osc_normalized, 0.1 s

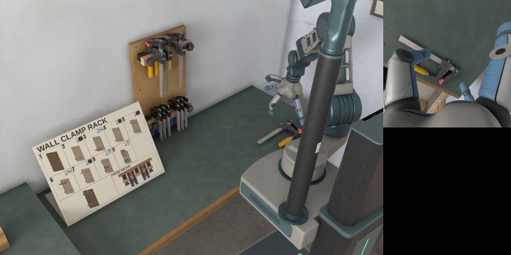R 427 -294 117, 15 -1 -99, -8 -100 0, 104, tips 0 -62 158, 124 0 138, 0 62 157, -124 0 138. Base. Camera -533 855 1119, 65 -45 -61, -57 -82 0

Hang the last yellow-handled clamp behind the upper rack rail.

[-0.012, -0.062, -0.077, 0.012, 0.066, -0.085, -0.29, 0.000, 0.000, 0.000, 0.000, 0.000, 0.000, 0.000, 0.000, 0.000, 0.000, 0.000, 0.000, 0.000, 0.000, 0.000]
